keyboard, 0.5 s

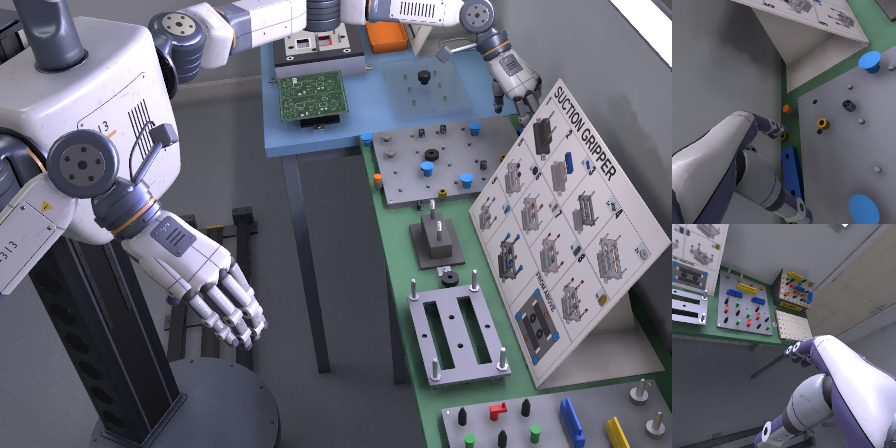R -203 626 605, 0 100 0, 89 0 -45, 96, tips 15 -12 123, 21 106 124, 4 106 125, -13 107 122, -28 104 102. L 281 866 1311, 16 98 7, -47 2 88, 96, tips 15 11 123, 24 -103 125, 6 -106 126, -10 -40 66, -21 -39 59. Base. Camera 1754, -6 64 76, 100 10 0

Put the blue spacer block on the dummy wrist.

L> d29 f26 w6 i2 e11 l2
